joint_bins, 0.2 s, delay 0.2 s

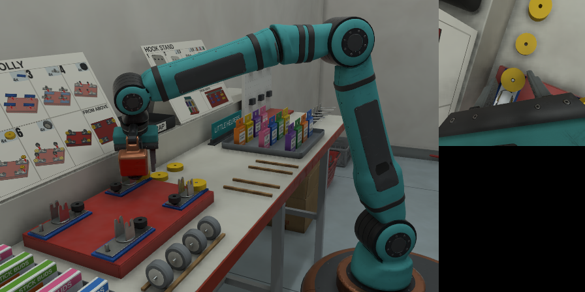R joints -35 13 93 -18 75 -82, 682 357 66, 16 -25 -95, -85 -53 0, 62. Base. Camera 38 1196 447, 41 -86 -30, -90 -43 -2

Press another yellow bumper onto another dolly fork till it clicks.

138 120 131 133 128 105 145 128 128 128
